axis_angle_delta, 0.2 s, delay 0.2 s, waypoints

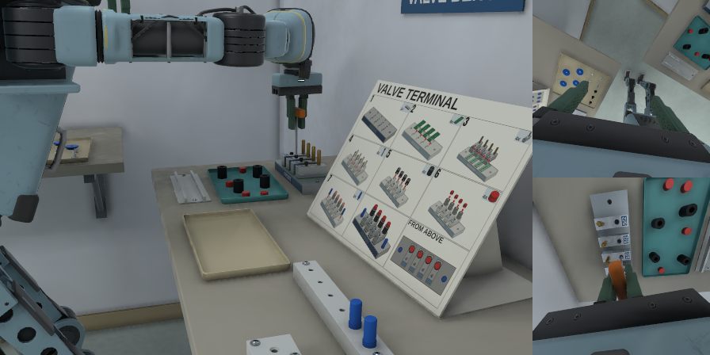R 630 -115 137, 0 0 -100, -99 15 0, 15. L 330 279 391, 0 0 -100, 0 -100 0, 110. Base. Camera -84 -1206 381, 48 83 -28, 87 -50 -1

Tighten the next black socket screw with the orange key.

right position: 0.1 0.0 -0.2; rotation: 0.00 0.00 -1.00 54.5; gripper: 0.0
left position: 0.0 0.0 0.0
base: 0.0 0.0 0.0
